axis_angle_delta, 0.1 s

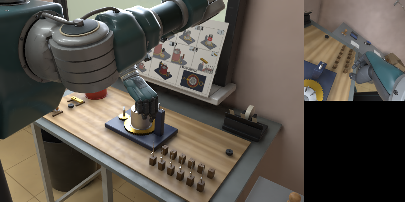R 400 -115 162, -3 -9 -100, -30 -95 10, 5, tips 15 33 125, 16 62 126, 6 43 74, -10 40 66, -21 39 59. Base. Camera -275 -455 636, 79 38 -48, 45 -89 4

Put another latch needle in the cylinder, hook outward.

position: -3.2 -3.6 -2.7; rotation: -0.12 0.72 0.69 0.5; gripper: 0.5; thumb: 0.0 0.0 0.0; index: 0.0 0.0 0.0; middle: 0.0 0.0 0.0; ring: 0.0 0.1 -0.1; little: 0.0 0.0 0.0
base: 0.0 0.0 0.0
